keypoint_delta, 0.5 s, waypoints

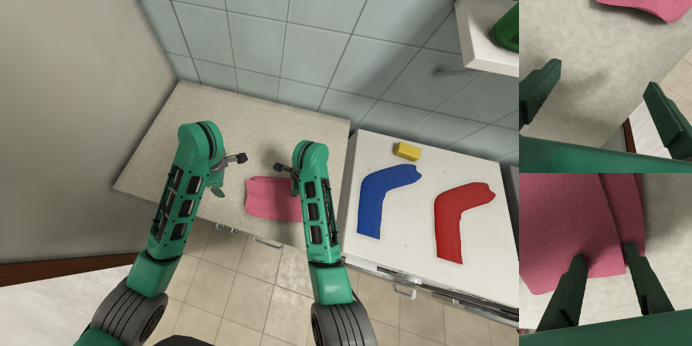R 133 668 194, -1 100 -7, 12 7 99, 44. L -126 572 200, 0 100 0, -3 0 -100, 100. Base. Camera 1546, 0 93 36, 100 0 0

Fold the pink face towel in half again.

R499503490503502522497499477 L500500500 B500500500
